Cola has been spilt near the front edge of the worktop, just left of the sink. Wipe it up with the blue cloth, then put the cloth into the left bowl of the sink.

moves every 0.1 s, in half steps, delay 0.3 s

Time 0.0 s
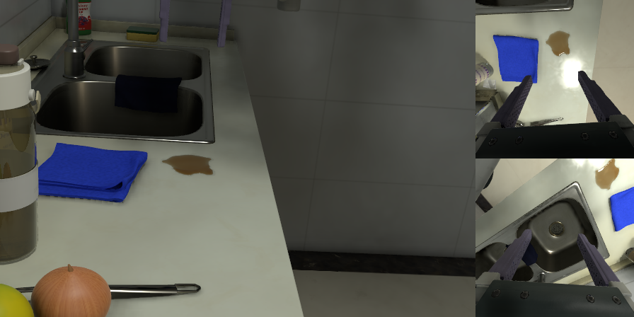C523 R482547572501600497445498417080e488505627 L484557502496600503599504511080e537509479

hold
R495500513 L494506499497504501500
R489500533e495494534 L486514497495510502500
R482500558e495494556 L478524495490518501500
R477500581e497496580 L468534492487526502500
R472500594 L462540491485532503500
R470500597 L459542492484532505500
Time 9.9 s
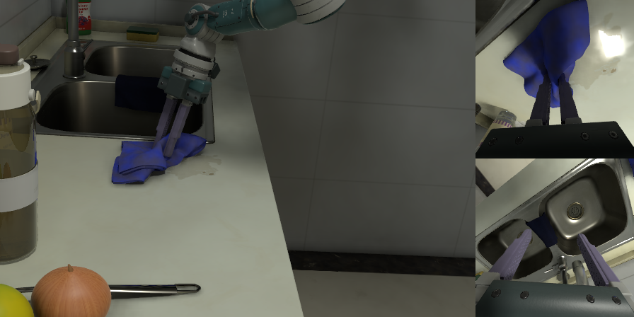C523 R470547611501600497445498417080e491508660 L473610513473595485590519461011e528531488

L566504522
L572504505
L569504485
L565506467
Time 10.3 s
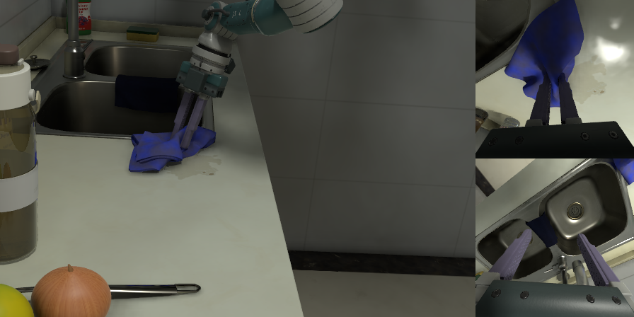C523 R470547611501600497445498417080e491508660 L481610524472595485590520461011e527535490

L554506450
L540504438
L523504428
L504504425
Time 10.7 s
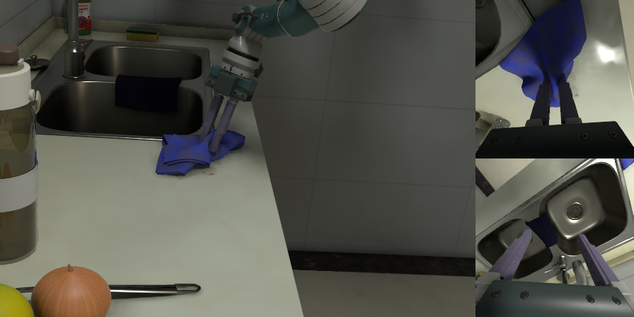C523 R470547612501600496445497417080e491508660 L494610520472595485590520461012e535532485

L482504429
L464504435
L448502449
L437502466
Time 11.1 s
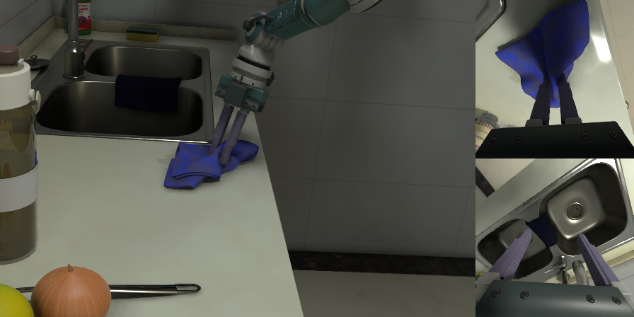C523 R470547612501600496445497417080e491508660 L497611507473595486590520461011e543524480

L430502487
L429502505
L437504525
L445502543
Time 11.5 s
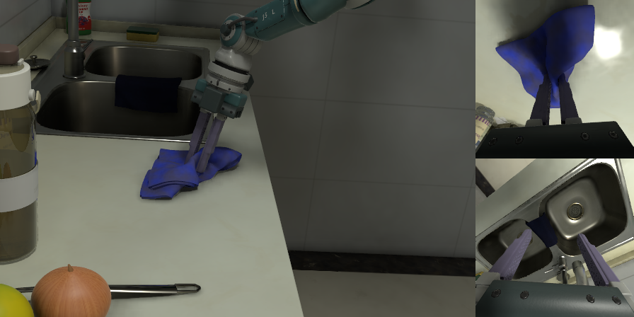C523 R470547611501600496445497417080e491508660 L486611498473595485590519461011e542523480

L460502558
L474500565
L487484561
L496466550
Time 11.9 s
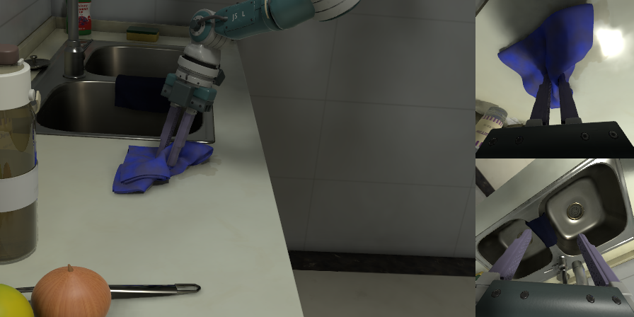C523 R470547611501600497445497417080e491508660 L474611504473595485590519461011e533529485

L496446537
L492432532502498501500
L483430548508498502500
L475440568514500503500
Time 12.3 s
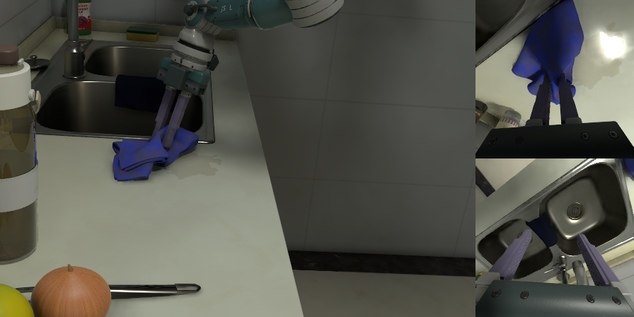C523 R470547612501600497445498417080e491508660 L472606516473595485590519461011e527533489

L468460589522500505500
L467480596524498506500
L471492582522498505500
L481496556515500506500
